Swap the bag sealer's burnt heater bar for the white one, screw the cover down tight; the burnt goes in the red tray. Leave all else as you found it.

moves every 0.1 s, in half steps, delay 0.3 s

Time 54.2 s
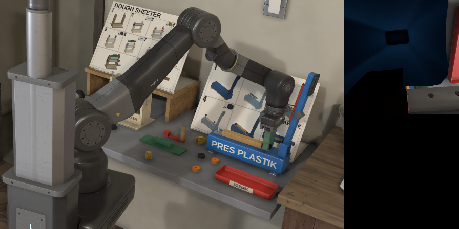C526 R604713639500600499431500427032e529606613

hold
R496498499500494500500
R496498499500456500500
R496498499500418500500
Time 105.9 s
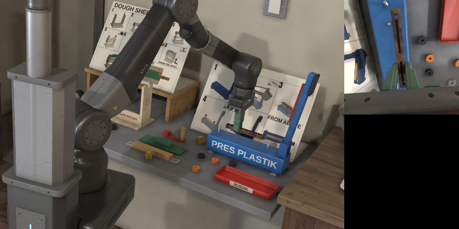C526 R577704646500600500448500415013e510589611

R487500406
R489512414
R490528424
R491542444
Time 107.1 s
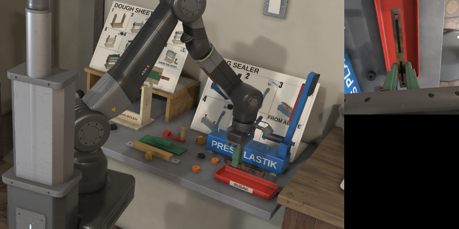C526 R573716609500600500446500416013e515586598

R505512495
R512526491
R514538490
R510542491
R505534495
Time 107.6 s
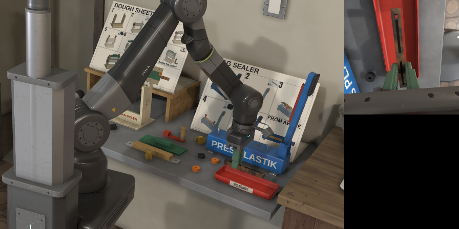C526 R574718608500600500446500416013e516587598

R499522498
R498512499
R499506498500500500518
R499502498
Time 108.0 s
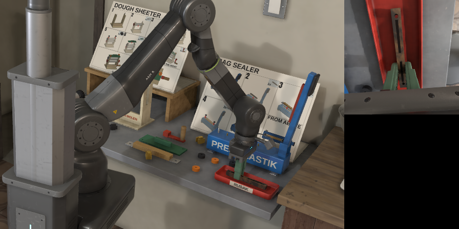C526 R576727607500600500446500416013e523592599

R498502499
hold
hold
hold
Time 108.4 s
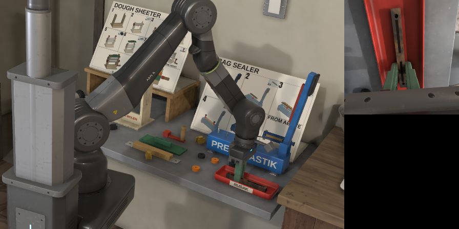C526 R576728607500600500446500416013e524594600

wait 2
R498480501
R496458501
R487434506
R475418513
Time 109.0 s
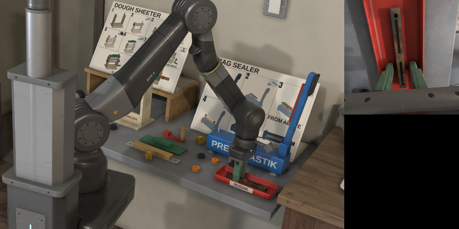C526 R576729607500600500446500416031e524594600

R452416530
R433426543
R420448551
R413470555
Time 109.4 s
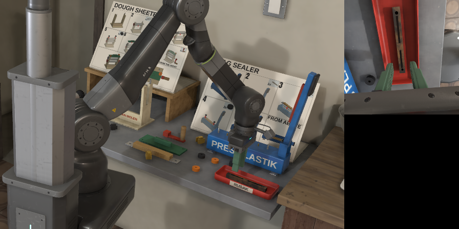C526 R574716608500600500446500416031e515586597

R407486556
R403492555
R405498557
R408500558
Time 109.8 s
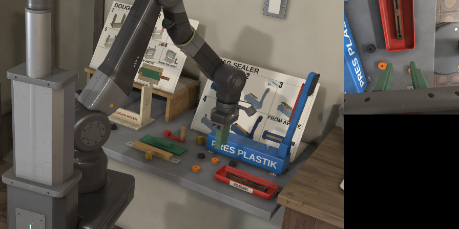C526 R557704619501600500446500416031e499576598

R408500560
R408500560500498500500
R406502559
R404502557
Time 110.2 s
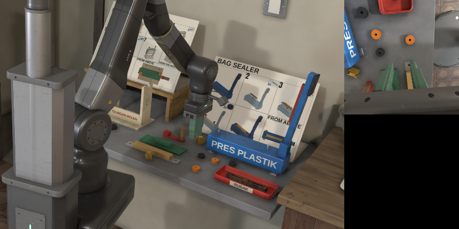C526 R537703631501600500446500416031e486573602

R406500559
R408498560502500501500
R408498560
R408498558
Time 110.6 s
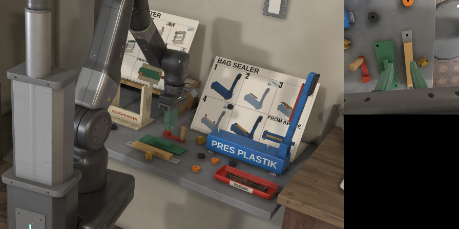C526 R516704644501600499447500415031e476571606

R406498559
R404498557
R402500560
R403502562
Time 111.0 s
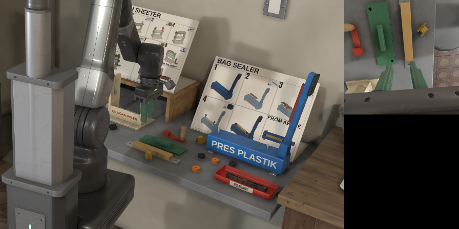C526 R493703659501600500447500415031e463571611

R405500561504498499500
R409498562506498498500
R409498562508500498500
R409498562508500498500
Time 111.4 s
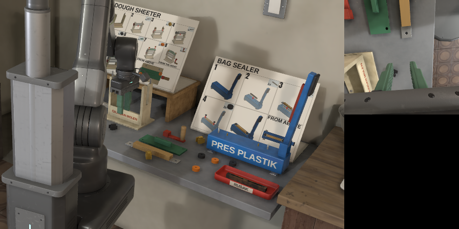C526 R472704672501600500447501415031e453574616

R411498563508500498500
R417498568507500496500
R425500576507500496500
R434498586508500498500
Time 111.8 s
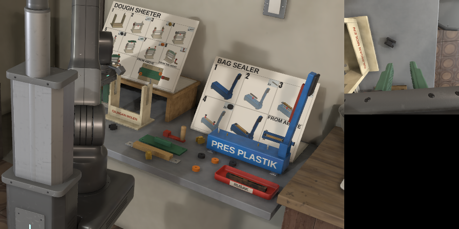C526 R452703685504600505447506415031e443577621

R455498595508500498500
R476498602507498496500
R497498604507500496500
R512498605508500498500
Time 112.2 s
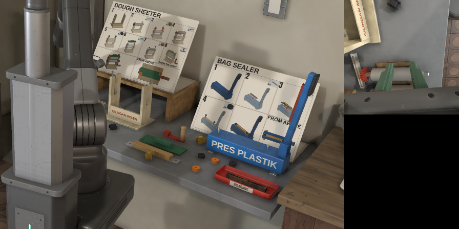C526 R436703703507599510447512416031e435585630

R521498594508500498500
R524498581507500496500
R520498559
R515500540504500499500
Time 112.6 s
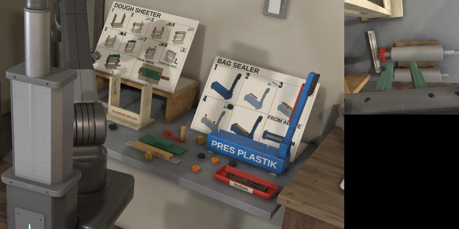C526 R435703724510599513448516416031e434593640

R510498522
R505498511
hold
hold
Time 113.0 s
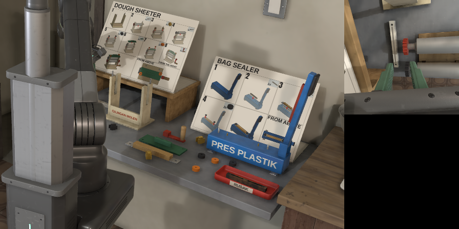C526 R439703739511598517448520417031e435601648

hold
hold
R503498497
R505498497
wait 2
